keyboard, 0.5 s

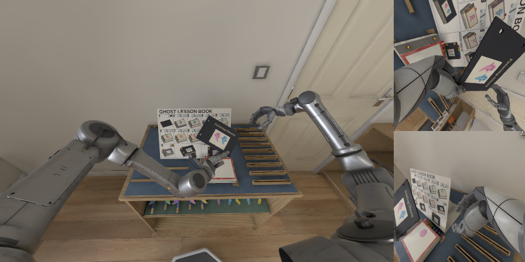R 308 435 536, -59 74 -31, -38 9 92, 32, tips 15 26 134, 25 75 135, 6 74 136, -11 76 131. L 138 485 389, 87 -17 47, 16 -80 -58, 0, tips 17 -42 134, 26 -57 136, 6 -58 135, -12 -47 60. Base. Head -12 41. Camera 1465, 0 67 75, 100 0 0

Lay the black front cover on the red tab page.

R> d8 f31 w42 i10 q9 l12 L> d17 f2 s20 k12 q9 l9
